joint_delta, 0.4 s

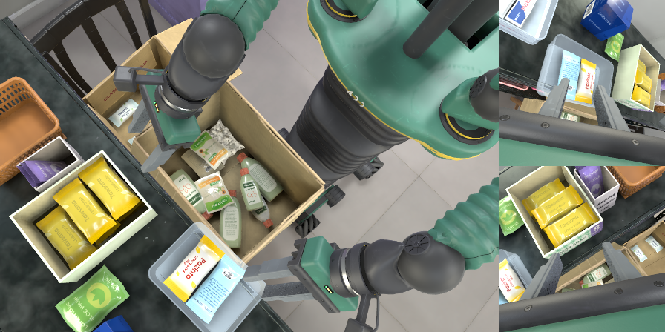R joints 4 30 23 73 -32 57 -136, 667 -150 1206, 47 -16 -87, -32 -95 0, 64. L joints 31 25 33 91 20 33 -3, 660 151 1196, 58 -36 -73, 10 -86 50, 40. Torso joints 702. Base. Camera 709 93 1816, -25 -16 -96, -75 65 9

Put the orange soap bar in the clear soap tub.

R500501500499499500500500 L527456507500518550497500 B500500500
